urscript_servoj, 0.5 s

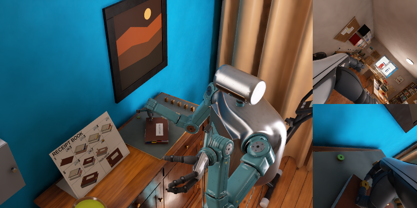R joints 17 13 29 96 -33 -103 65, 342 -557 43, 1 0 -100, -29 -96 0, 7, tips 17 31 106, 18 62 108, 7 45 63. L joints 65 32 1 128 -1 -105 102, 465 407 611, 99 -11 0, -11 -99 0, 96, tips 15 12 123, 21 -106 124, 4 -106 125. Torso joints 515. Base. Camera 621 1024 1339, -16 -79 -59, -97 22 -3
servoj([0.2890, 0.2252, 0.5000, 1.6822, -0.5817, -1.8039, 1.1337]) # right
rq_move(235) # right
set_thumb([0.017, 0.031, 0.106]) # right
set_index([0.018, 0.062, 0.108]) # right
set_middle([0.007, 0.045, 0.063]) # right
servoj([1.1267, 0.5521, 0.0239, 2.2346, -0.0184, -1.8380, 1.7829]) # left
rq_move(0) # left
set_thumb([0.015, 0.012, 0.123]) # left
set_index([0.021, -0.106, 0.124]) # left
set_middle([0.004, -0.106, 0.125]) # left
set_torso([0.515])
set_base([0.000, 0.000, 0.0000])

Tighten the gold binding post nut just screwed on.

servoj([0.1626, 0.2600, 0.5056, 1.8050, -0.3924, -1.6876, 0.9083]) # right
rq_move(227) # right
set_thumb([0.018, 0.029, 0.107]) # right
set_index([0.018, 0.065, 0.108]) # right
servoj([1.1288, 0.5520, 0.0232, 2.2347, -0.0183, -1.8397, 1.7825]) # left
set_base([0.000, 0.000, 0.0003])
